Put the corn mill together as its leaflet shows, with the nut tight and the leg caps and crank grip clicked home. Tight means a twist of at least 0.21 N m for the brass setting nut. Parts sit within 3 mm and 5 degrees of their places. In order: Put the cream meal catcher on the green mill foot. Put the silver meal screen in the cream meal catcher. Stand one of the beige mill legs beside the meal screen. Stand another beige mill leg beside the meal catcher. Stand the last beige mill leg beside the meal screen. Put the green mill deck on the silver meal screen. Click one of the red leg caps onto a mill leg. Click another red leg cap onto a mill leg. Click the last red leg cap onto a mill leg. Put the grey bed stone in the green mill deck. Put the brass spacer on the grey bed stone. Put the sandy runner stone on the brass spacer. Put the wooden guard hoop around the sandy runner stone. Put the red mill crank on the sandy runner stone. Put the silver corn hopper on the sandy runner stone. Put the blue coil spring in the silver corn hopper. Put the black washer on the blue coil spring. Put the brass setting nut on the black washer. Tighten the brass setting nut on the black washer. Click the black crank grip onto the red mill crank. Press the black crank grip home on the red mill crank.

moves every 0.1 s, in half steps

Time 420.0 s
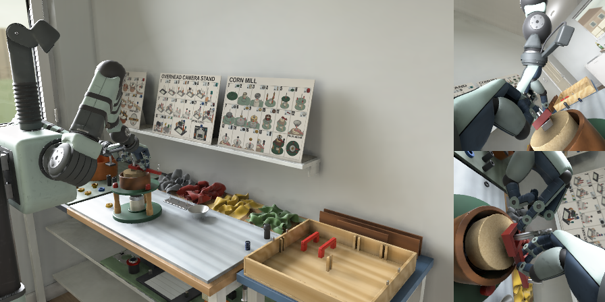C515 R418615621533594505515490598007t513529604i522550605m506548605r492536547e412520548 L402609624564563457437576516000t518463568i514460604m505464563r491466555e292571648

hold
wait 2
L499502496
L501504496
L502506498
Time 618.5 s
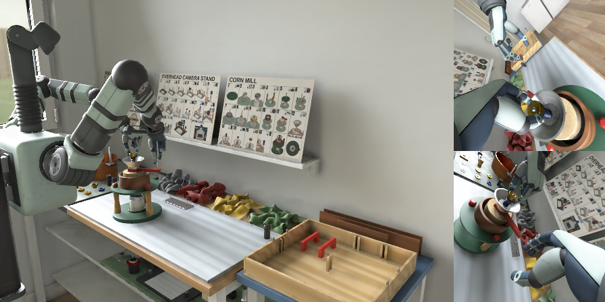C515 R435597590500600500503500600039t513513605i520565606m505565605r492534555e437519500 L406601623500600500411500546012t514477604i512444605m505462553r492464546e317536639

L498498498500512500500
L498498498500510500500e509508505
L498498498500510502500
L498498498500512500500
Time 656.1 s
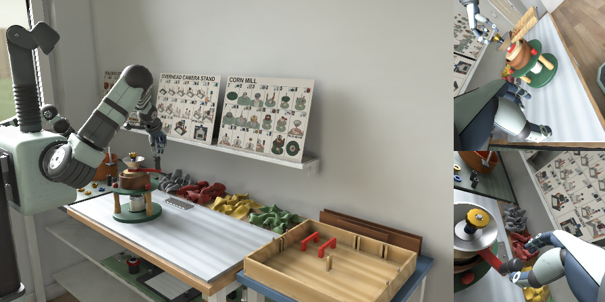C515 R431599620501600500521499598049t513510605i520571606m505572605r492534556e435523531 L347622650500600500403499524040t513497604i513425606m505464562r492466555e266581633

R511470470500498500500t499494500i500503500m500503500
R522486448500494500500t500497500i500502500m500501500
R529502432500490502500t500495500i500505500m500504500
R533510428500490502500t500498500i500502500m500502500
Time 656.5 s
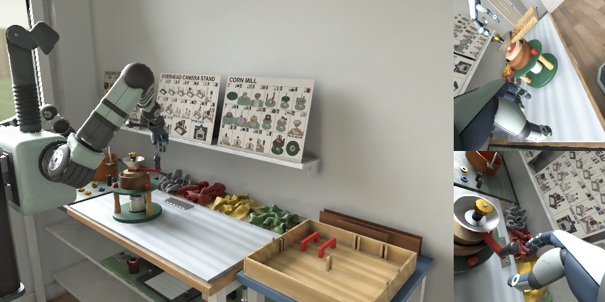C515 R436596609500600501516499599057t513505605i520575606m506574605r492534556e438522520 L347622650500600500403500524040t513497604i513425606m505464562r492466555e266581633

R532514426500490500500t500495500i500505500m500505500
R528512426498490500500t500497500i500502500m500502500
R527510429498490500500t500494500i500505500m500505500e529522432
R531512430500490500500t500497500i500502500m500503500
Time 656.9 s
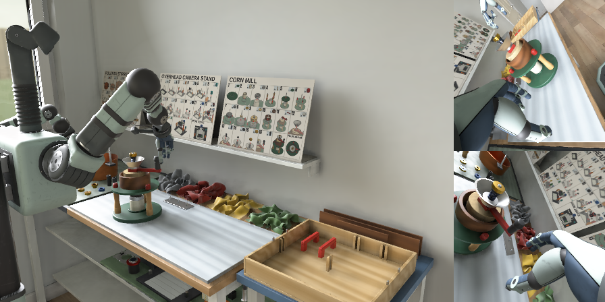C515 R442599595500600500509500600067t513500605i520579606m506579605r492534556e444525506 L347622650500600500403500524040t513497604i513425606m505464562r492466555e266581633

R535516429500492500500t500495500i500505500m500506500
R533516428500492500500t500498500m500503500
R529514428500490500500t500495500i500506500m500505500
R527512431500490500500t500497500i500502500m500503500
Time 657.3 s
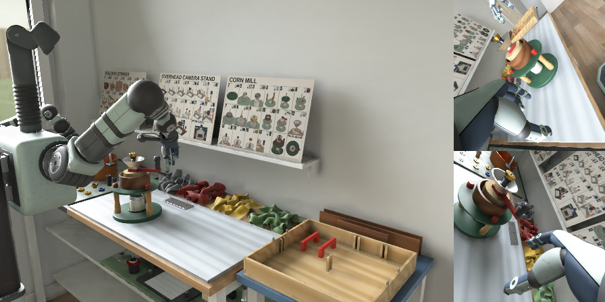C515 R449602581500600501503499600077t513495605i520585606m506584606r492534556e448531490 L347622650500600500403499524040t513497604i513425606m505464562r492466555e266581633

R524512439498492500500t500495499i500504499m500506500
R520512448498494500500t500498500i500501500m500502500e510538452
R516508461500494500500t500496499i500504499m500504500e512538464
R512504472500496500500e512532474
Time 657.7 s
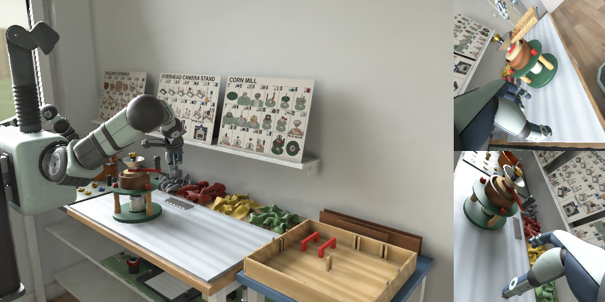C515 R453605571500600501498499600081t513491604i520588605m506588606r492534556e450539479 L347622650500600500403499524040t513497604i513425606m505464562r492466555e266581633

R508502485e506516489
hold
hold
hold
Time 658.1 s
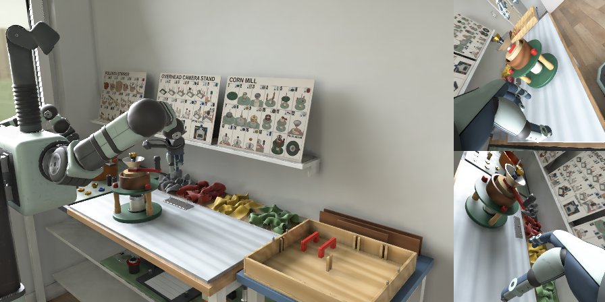C515 R453605570500600500498500600081t513489603i520589604m506589606r492534556e451541477 L347622650500600500403499524040t513497604i513425606m505464562r492466555e266581633

hold
hold
R495496505500502500500t500502500i500499500m500499499
R490492516500504500500t500503501
R484488529500506500500t500504501m500499500
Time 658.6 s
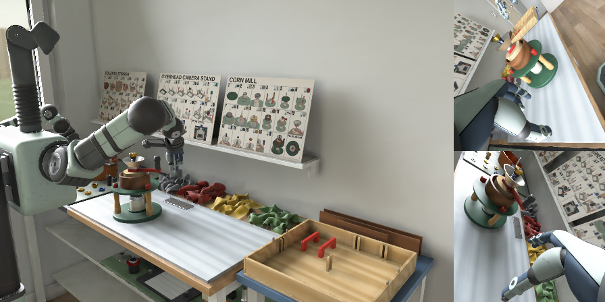C515 R453604571500600500499500600081t513490603i520588605m506588605r492534556e451540479 L347622650499600500403499524040t513497604i513425606m505464562r492466555e266581633

R480482538500508500500t500508502i500497501m500496500r500500499
R474478549500512500500t500501500i500496501m500498500r500500499
R469476558500514500500t500502500i500493501m500495500r499500500
R468474564500514500500t500504500m500494500r500500501
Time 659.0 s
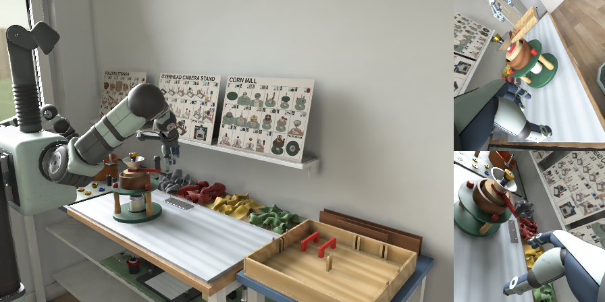C515 R448600582500600500507500600077t513495604i520583606m506585605r492534555e449532490 L347622650499600500403499524040t513497604i513425606m505464562r492466555e266581633

R468472566502514500500t500505500i500496500m500493500
R468474564502514500500t500505500i500496500m500495500
R468476562502514500500t500504500i500495500m500495500
R470482562500512500500t500504500m500495500
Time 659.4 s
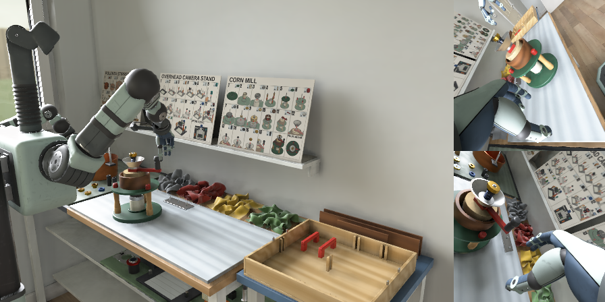C515 R441595596500600500517500599064t513501605i520577606m506578605r492534556e443524504 L347622650499600500403499524040t513497604i513425606m505464562r492466555e266581633

R472486565500510500500t500504500i500496500m500495500
R473496569t500504500i500496500m500495500
R475502571502502500500t500504500
R475510567t500505500i500499500m500497500r500500499e486510573
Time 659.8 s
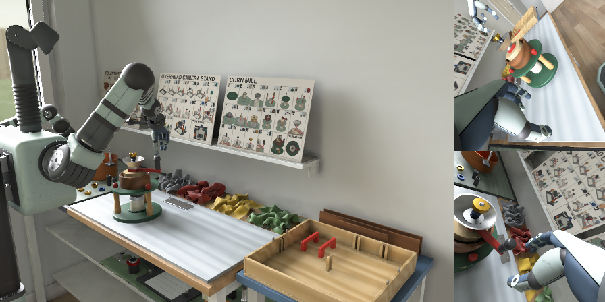C515 R436594611500600499521501598055t513505605i520573606m506572605r492534556e438522520 L347622650500600500403499524040t513497604i513425606m505464562r492466555e266581633

R476516561t499500500m500499500e487516569
R482530539t500502500i500499500m500499500
R490538516t500499500m500501500
R498536498
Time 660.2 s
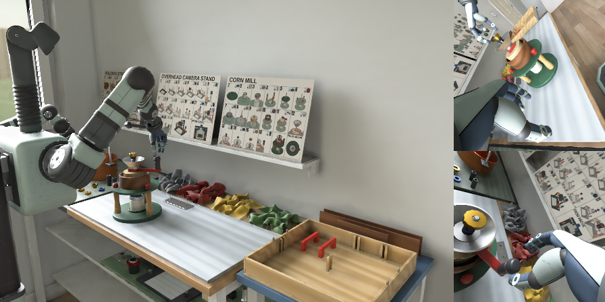C515 R432600620500600500522500598052t513507605i520572606m506571605r492534555e437525531 L347622650500600500403499524040t513497604i513425606m505464562r492466555e266581633

R499528494
R500516498
R500506502
R501500504
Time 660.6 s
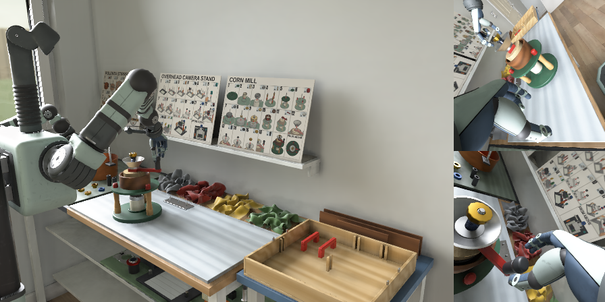C515 R432604620500600500522500598052t513507605i520572606m506572605r492534555e437526532 L347622650500600500403499524040t513497604i513425606m505464562r492466555e266581633

R501498504
R500500502
R502500502
R502500502
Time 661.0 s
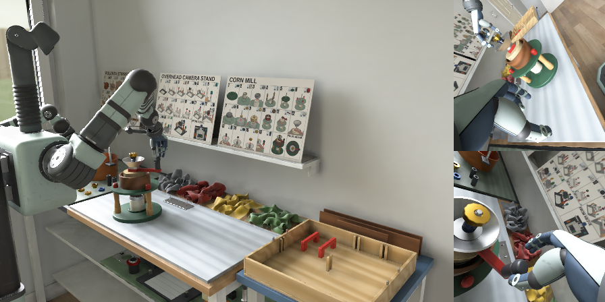C515 R432604622500600500522500598053t513507605i520572606m506572605r492534555e437527534 L347622650500600500403499524040t513497604i513425606m505464562r492466555e266581633

R502498502
R502498502t500501500
R502500502t500502500
R500500502
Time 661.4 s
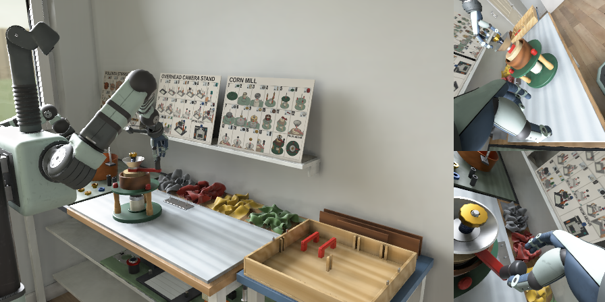C515 R432604622500600500522500598055t513504605i520572606m506572605r492534555e437527534 L347622650500600500403500524040t513497604i513425606m505464562r492466555e266581633

R500500502t500504500
R500500502
Rt500506500
hold
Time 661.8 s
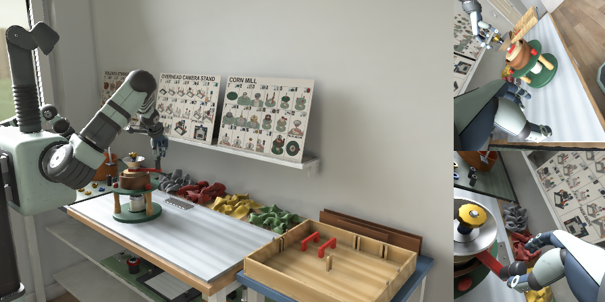C515 R432604623500600500522500598055t513504604i520572606m506572605r492534555e437527535 L347622650500600500403499524040t513497604i513425606m505464562r492466555e266581633

Rt500507500
hold
Rt500507500
R500498500t500508500
hold
Rt500508500
Rt500509500
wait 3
Rt501509499
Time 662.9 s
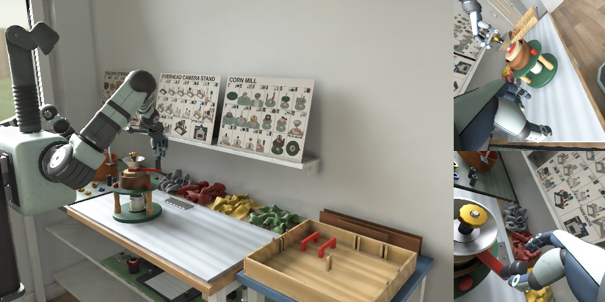C515 R432604623500600500522500598053t512506604i520572606m506572605r492534555e437527535 L347622650500600500403499524040t513497604i513425606m505464562r492466555e266581633

hold
hold
Rt501509500
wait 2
Rt501509500
hold
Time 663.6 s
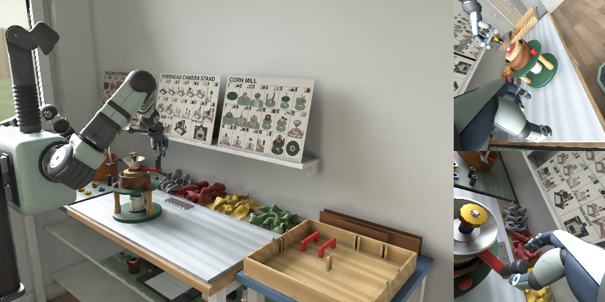C515 R432604623500600500522500598051t512508604i520572606m506572605r492534555e437527535 L347622650500600500403499524040t513497604i513425606m505464562r492466555e266581633

hold
hold
Rt501507500
hold
hold
Rt501506500
hold
hold
hold
Rt501505500
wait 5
Rt501505500
hold
Rt501504500
R500500498
hold
hold
R499498496
R499498494
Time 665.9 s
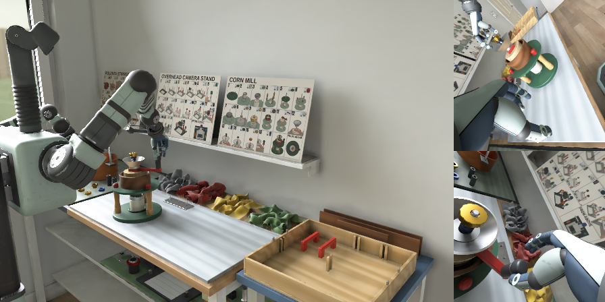C515 R432604623500600500522500598052t513508604i520572606m506572605r492534555e437527535 L347622650500600500403499524040t513497604i513425606m505464562r492466555e266581633

R499500492
R499500492
R499498492t501503500
R498498490
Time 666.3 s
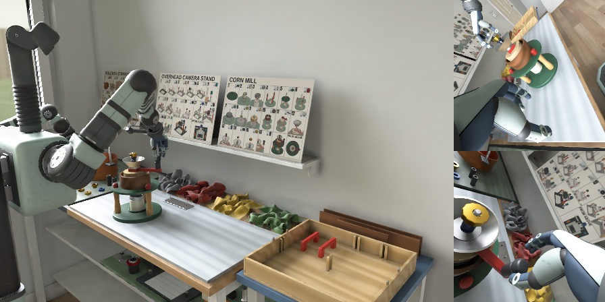C515 R432604622500600500521500598050t513509604i520572606m506572605r492534555e437527534 L347622650500600500403499524040t513497604i513425606m505464562r492466555e266581633

R498498490
R498498490t500501500
R498498490t499498500
Rt499497500
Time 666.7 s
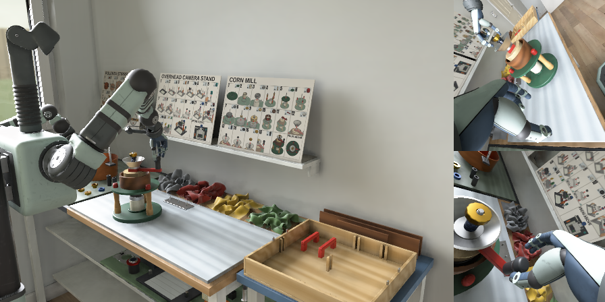C515 R432604621500600500522500598049t513510605i520572606m506572605r492534555e437526533 L347622650500600500403499524040t513497604i513425606m505464562r492466555e266581633

hold
hold
hold
R499490496
R499478492
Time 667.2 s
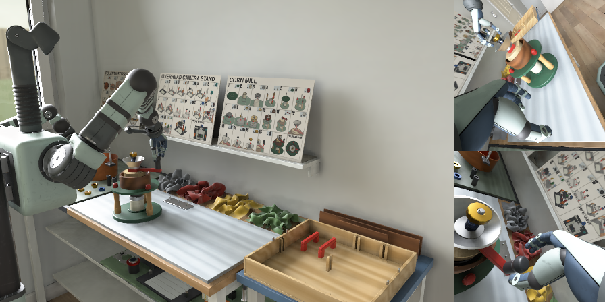C515 R432603621500600500521500598052t513508605i520572606m506572605r492534555e437526532 L347622650500600500403499524040t513497604i513425606m505464562r492466555e266581633

R501462492
R502454488t500498500i500502500m500502500
R513462469500496500500t500497500
R522482446500494500500t500498500
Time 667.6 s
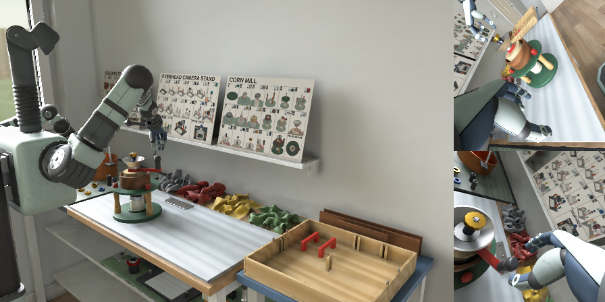C515 R433596618500600500521500598054t513506605i520573606m506573605r492534555e436523527 L347622650500600500403500524040t513497604i513425606m505464562r492466555e266581633

R529502432500492500500t500496500i500504500m500503500
R531512428500490500500t500498500i500502500m500502500
R529516428500490500500t500495500i500505500m500505500e536518435
R529514428500490500500t500498500i500501500m500502500
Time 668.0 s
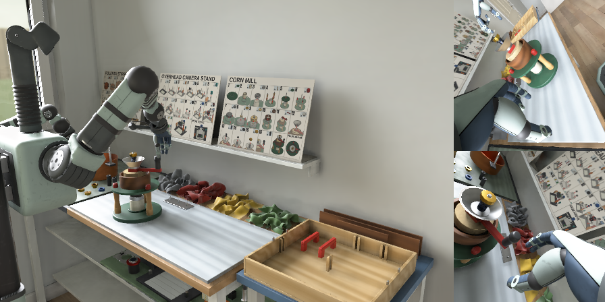C515 R439597604500600500514500599060t513503605i520576606m506576605r492534555e443524513 L347622650500600500403499524040t513497604i513425606m505464562r492466555e266581633

R530514426500490500500t500495500i500504500m500505500
R530514426500490500500t500498500i500502500m500502500
R530516426500490500500t500495500i500505500m500505500
R531516428498490500500t500498500i500502500m500502500
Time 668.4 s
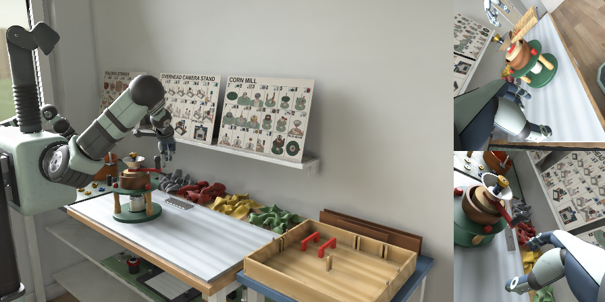C515 R445601589500600501507499600069t512499605i520580606m506580605r492534555e448529498 L347622650500600500403500524040t513497604i513425606m505464562r492466555e266581633

R532516426498490500500t500495500i500505500m500505500
R531512428500490500500t500498500i500502500m500502500
R526512437500492500500t500495499i500504499m500505500
R524510447500494500500t500498499m500502500e512542451
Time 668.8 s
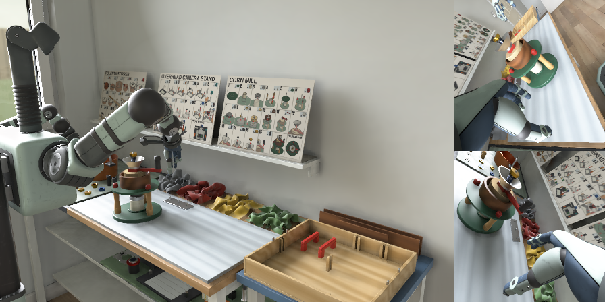C515 R451604575500600501500499600077t512495605i520584606m506584605r492534555e450537483 L347622650500600500403499524040t513497604i513425606m505464562r492466555e266581633

R518508463500494500500t500495499i500505499m500505500e515540465
R512508472e512534476
R506504485e504516489
R501500494e502506498
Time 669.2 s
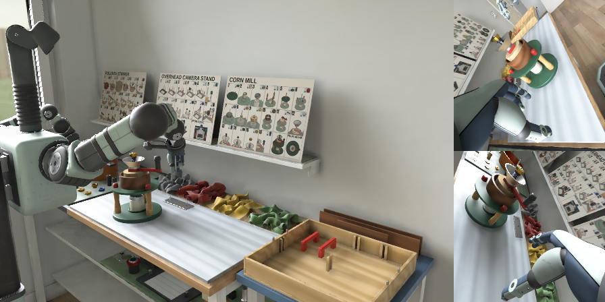C515 R454605569500600501498499600081t512490603i520589604m506589605r492534555e452544477 L347622650499600500403499524040t513497604i513425606m505464562r492466555e266581633

hold
hold
hold
hold
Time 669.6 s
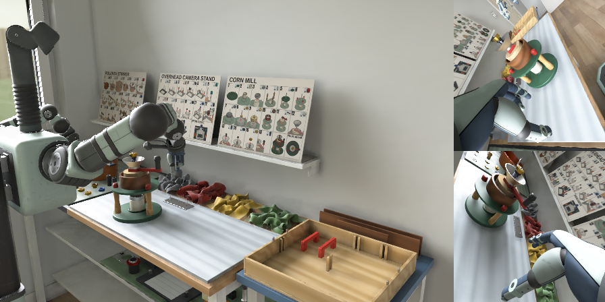C515 R454605570500600500498500600081t512490603i520589604m506589605r492534555e452544477 L347622650500600500403499524040t513497604i513425606m505464562r492466555e266581633

hold
hold
hold
hold
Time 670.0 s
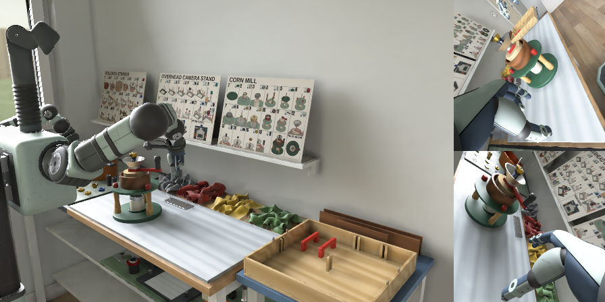C515 R454605570500600500498500600081t512490603i520589604m506589605r492534555e452544477 L347622650500600500403499524040t513497604i513425606m505464562r492466555e266581633

hold
